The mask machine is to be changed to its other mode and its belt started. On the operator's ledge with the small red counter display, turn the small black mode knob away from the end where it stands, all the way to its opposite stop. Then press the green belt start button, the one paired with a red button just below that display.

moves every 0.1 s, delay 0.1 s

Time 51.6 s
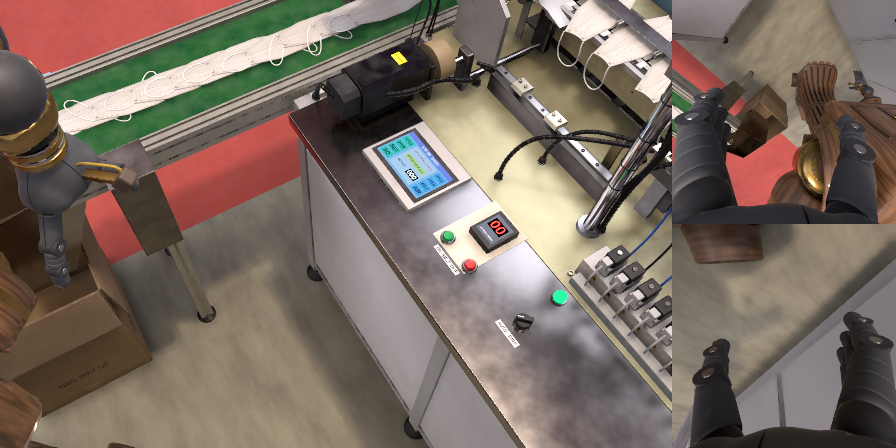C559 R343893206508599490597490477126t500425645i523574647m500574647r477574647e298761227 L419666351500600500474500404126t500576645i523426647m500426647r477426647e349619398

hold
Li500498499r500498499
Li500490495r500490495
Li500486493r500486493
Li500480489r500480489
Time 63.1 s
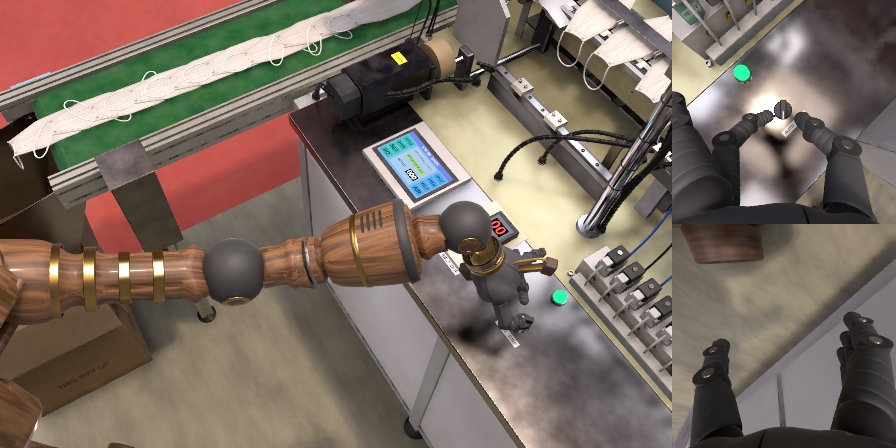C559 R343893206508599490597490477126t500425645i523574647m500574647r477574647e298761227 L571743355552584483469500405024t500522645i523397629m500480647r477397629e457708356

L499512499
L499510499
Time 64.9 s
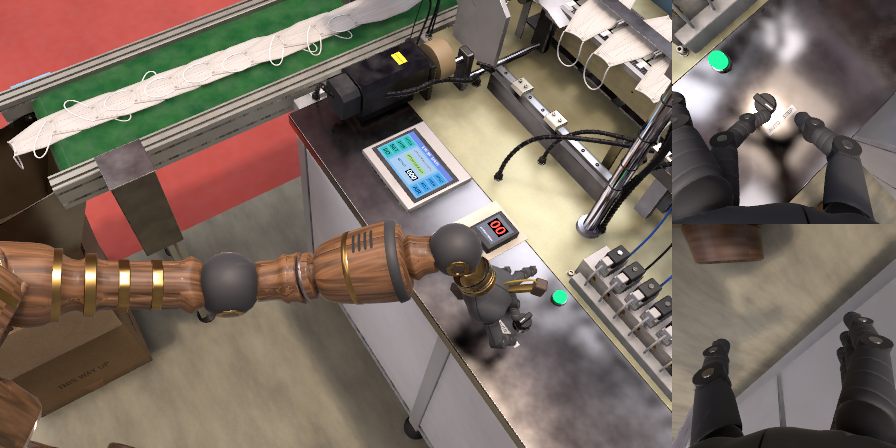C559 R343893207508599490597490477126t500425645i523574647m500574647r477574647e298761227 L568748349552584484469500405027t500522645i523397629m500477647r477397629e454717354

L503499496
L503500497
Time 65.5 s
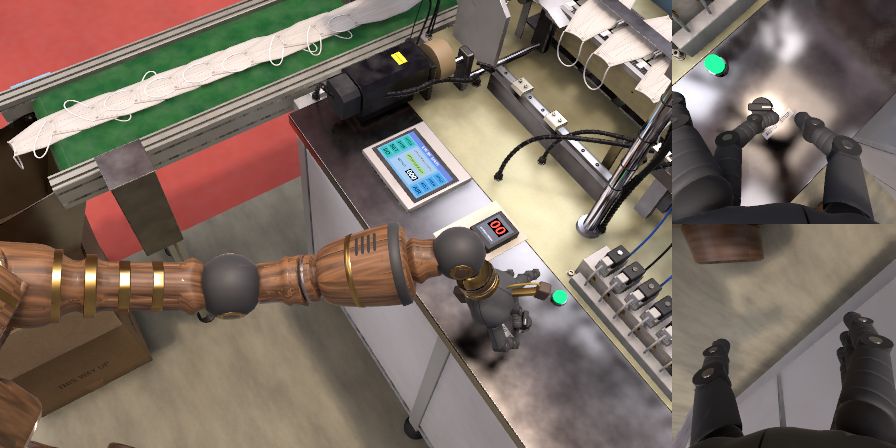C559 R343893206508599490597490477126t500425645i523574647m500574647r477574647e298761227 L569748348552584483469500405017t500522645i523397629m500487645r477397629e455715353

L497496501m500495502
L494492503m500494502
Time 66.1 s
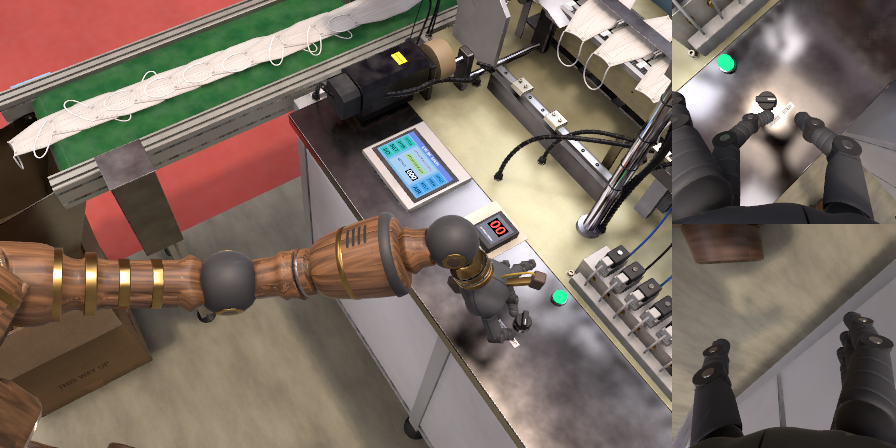C559 R343893206508599490597490477126t500425645i523574647m500574647r477574647e298761227 L566742351552584484470500405024t500522645i523397629m500480647r477397629e454717356

L483482536498494503500t500508500m500492500
L483489540498494503500m500492500
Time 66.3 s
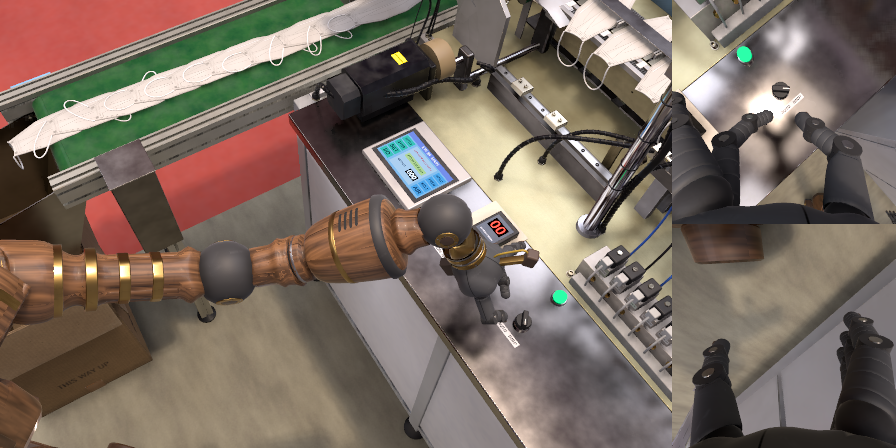C559 R343893206508599490597490477126t500425645i523574647m500574647r477574647e298761227 L561736360550585485476498403029t500524645i523397629m500477647r477397629e452717363

L483494541498495503500
L483497542498495503500
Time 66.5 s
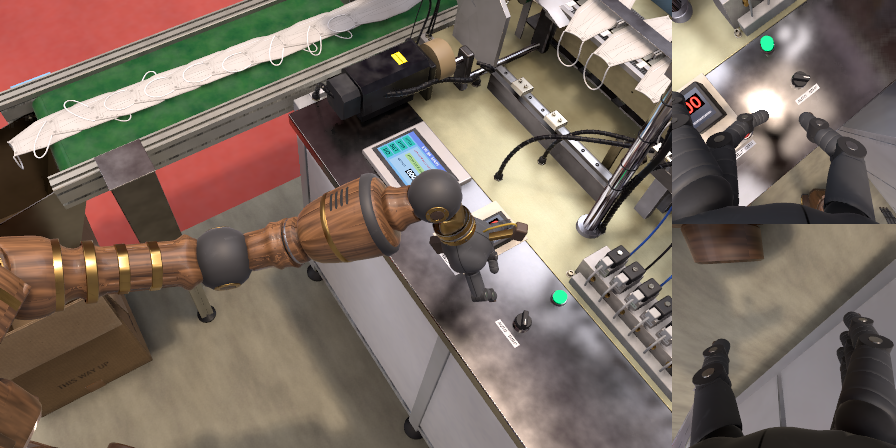C559 R343893206508599490597490477126t500425645i523574647m500574647r477574647e298761227 L558735367549586486479496402037t500528645i523397629m500473647r477397629e451717366

L483500542498495503500
L483503542499495502500
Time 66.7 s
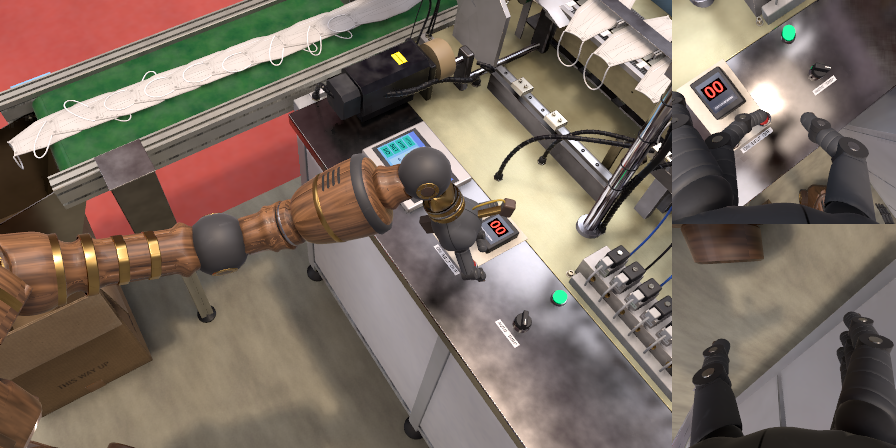C559 R343893206508599490597490477126t500425645i523574647m500574647r477574647e298761227 L555735377548587487483494402040t500529645i523397629m500472647r477397629e449717372

L484504540499495502500
L485505537498495503500
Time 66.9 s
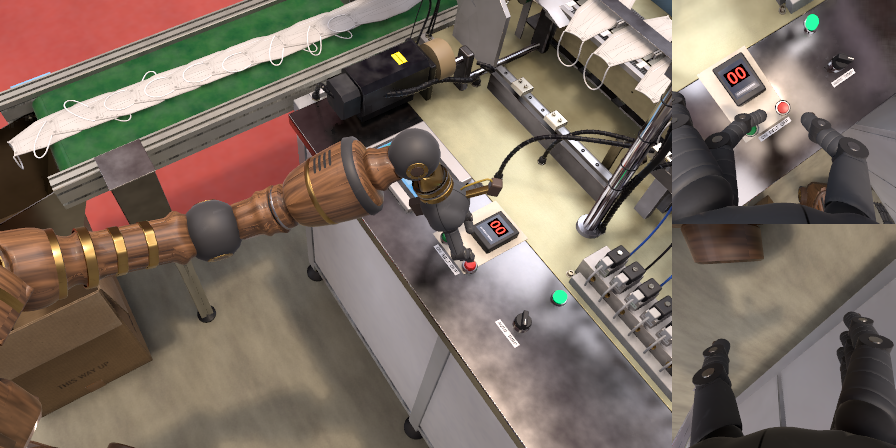C559 R343893206508599490597490477126t500425645i523574647m500574647r477574647e298761227 L551736386547587488487493401040t500529645i523397629m500472647r477397629e446717378

L488504527498496503500
L492504516499497502500
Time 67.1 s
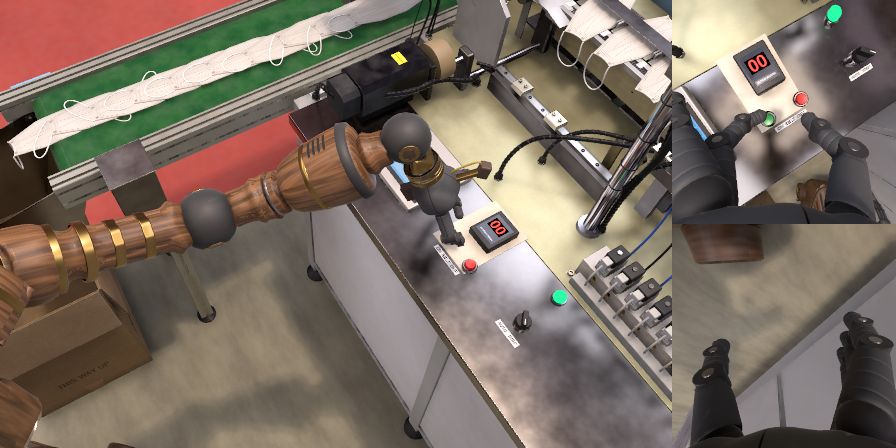C559 R343893206508599490597490477126t500425645i523574647m500574647r477574647e298761227 L548737394546588488491491401040t500529645i523397629m500472647r477397629e443716383

L497502508
hold
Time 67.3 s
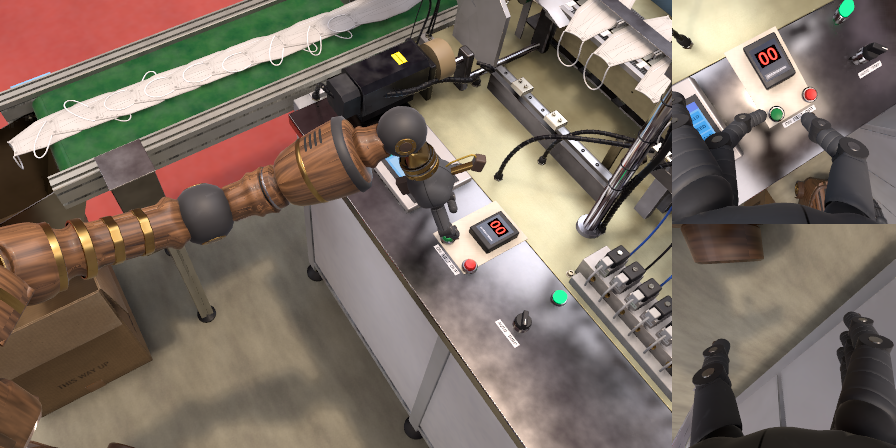C559 R343893206508599490597490477126t500425645i523574647m500574647r477574647e298761227 L546738397545589488493490401040t500529645i523397629m500472647r477397629e442716386

hold
hold
hold
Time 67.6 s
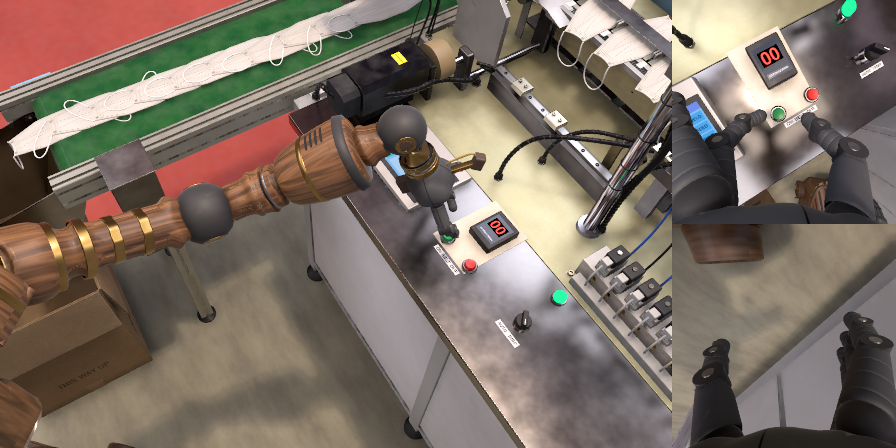C559 R343893206508599490597490477126t500425645i523574647m500574647r477574647e298761227 L547738397545589488493491401040t500529645i523397629m500472647r477397629e442715386

hold
L500499499
hold
L500500499
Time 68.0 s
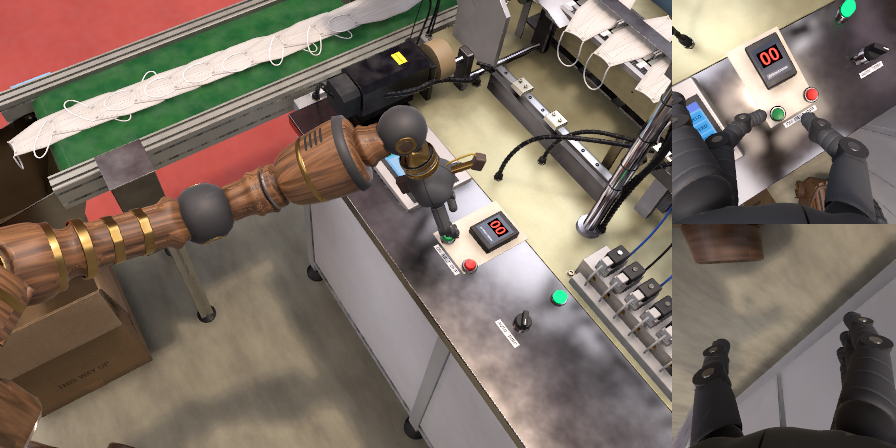C559 R343893206508599490597490477126t500425645i523574647m500574647r477574647e298761227 L547738397545589488493491401040t500529645i523397629m500472647r477397629e442715386

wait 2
Li500501501r500501501
Lt500490502i500508507m500503502r500508507
Lt500469502i500539523m500506506r500539523
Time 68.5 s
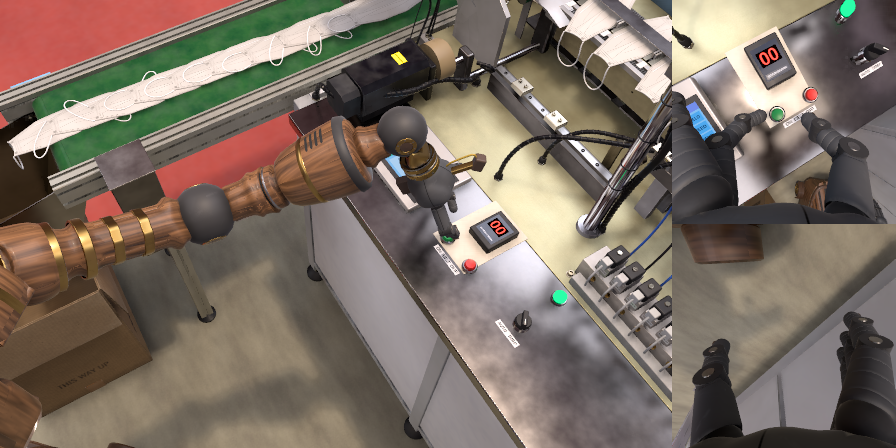C559 R343893206508599490597490477126t500425645i523574647m500574647r477574647e298761227 L547738396545589488493491401040t500529645i523397629m500472647r477397629e442716386

Lt500449495i500570527m500510508r500570527
Lt500441484i500579519m500519505r500580519
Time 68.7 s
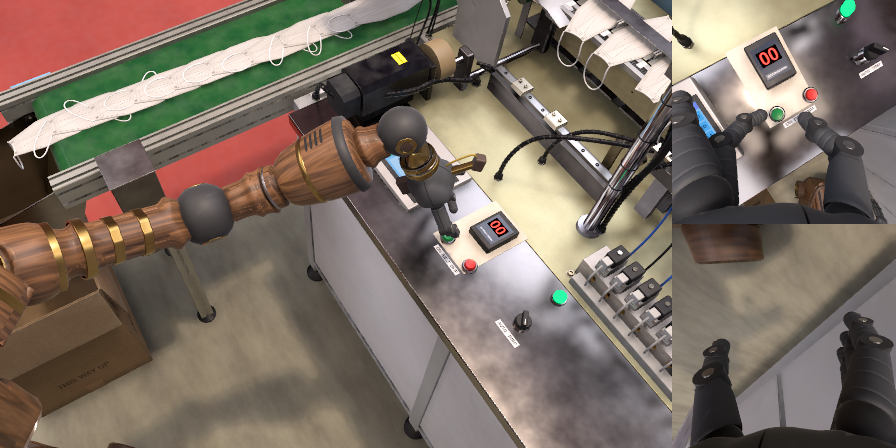C559 R343893206508599490597490477126t500425645i523574647m500574647r477574647e298761227 L547738396545589488493491401024t500515648i523417643m500474651r477417643e442716386

Lt500453482i500557507m500514503r500557507
Lt500471485m500509501
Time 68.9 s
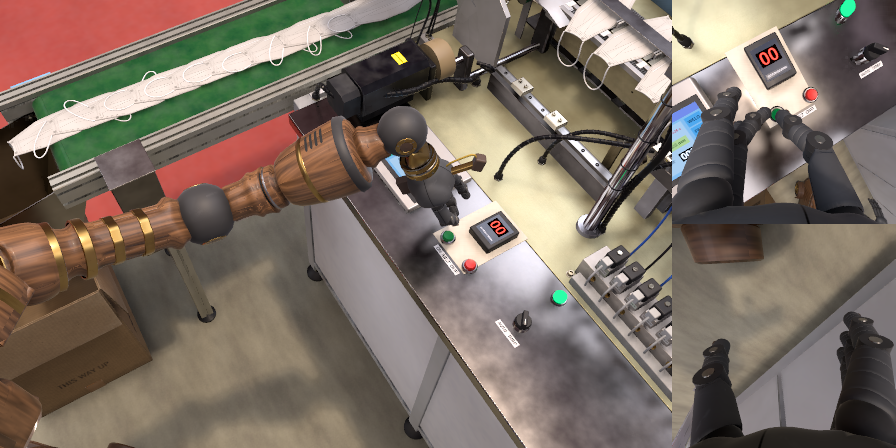C559 R343893206508599490597490477126t500425645i523574647m500574647r477574647e298761227 L547738396545589488493491401000t500486645i523466657m500476656r477467657e442716386

Lt500484490m500513499
Lt500489493i500511496m500520496r500511496
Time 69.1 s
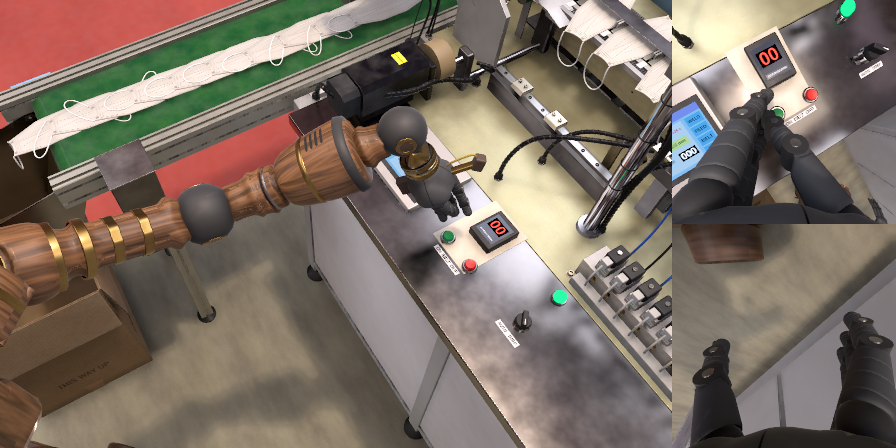C559 R343893206508599490597490477126t500425645i523574647m500574647r477574647e298761227 L547738396545589488493491401000t500479643i523483657m500468658r477483657e442716386

Lt500501499i500511485m500529483r500511485
Lt500513501i500507467m500526465r500507467
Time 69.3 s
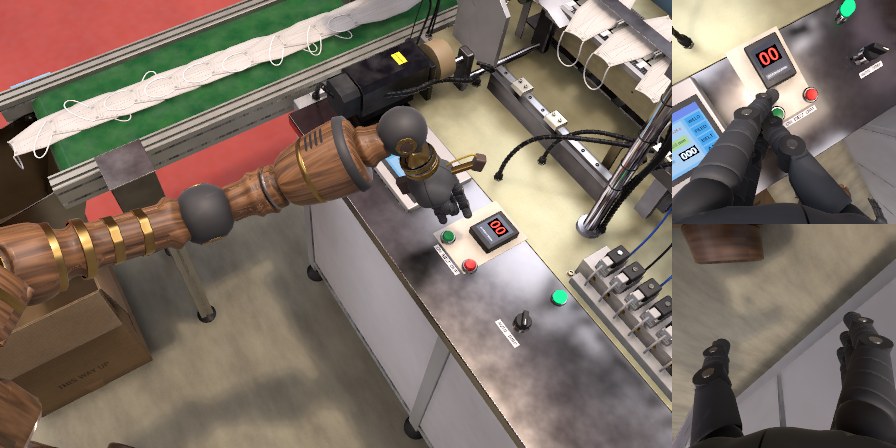C559 R343893206508599490597490477126t500425645i523574647m500574647r477574647e298761227 L547738396545589488493491401000t500480644i523490654m500471657r477490654e442716386

Lt500516501i500496459m500520456r500496459
Lt500517502i500491468m500517458r500491468
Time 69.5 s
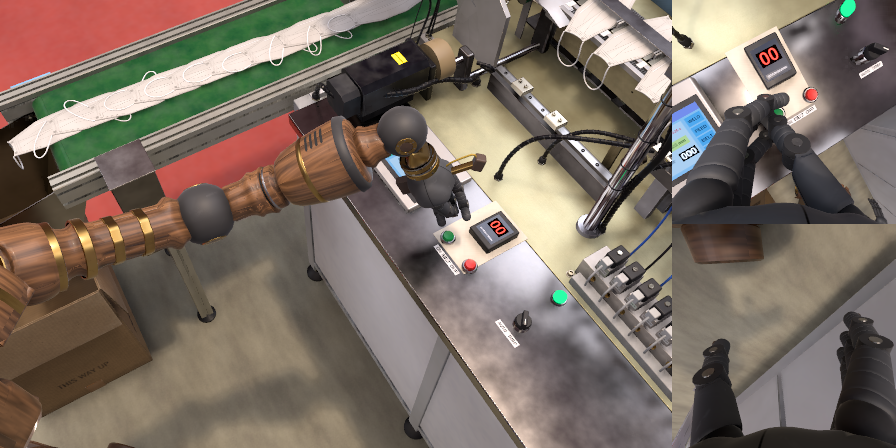C559 R343893206508599490597490477126t500425645i523574647m500574647r477574647e298761227 L547738397545589488493491401000t500481643i523499641m500473650r477498641e442716386

Lt500517506m500517470
Lt500506500m500502490
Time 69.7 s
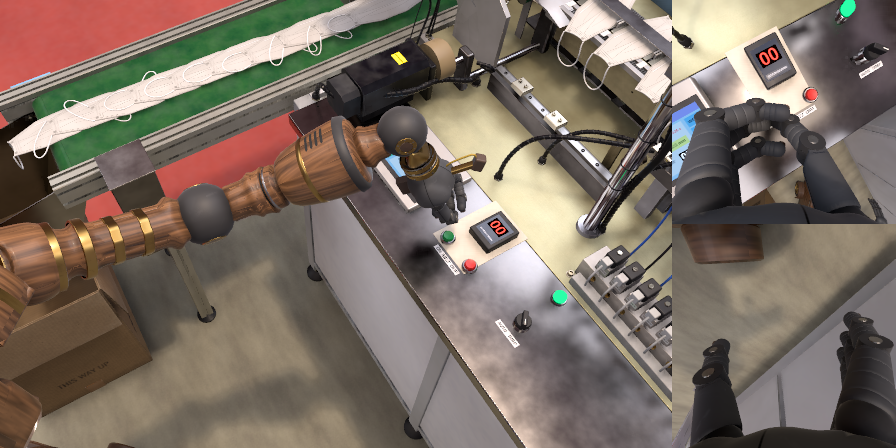C559 R343893206508599490597490477126t500425645i523574647m500574647r477574647e298761227 L547738397545589488493491401000t500494645i523492612m500489616r477492612e442716386

Lt500504499i500498498m500499496r500498498
hold
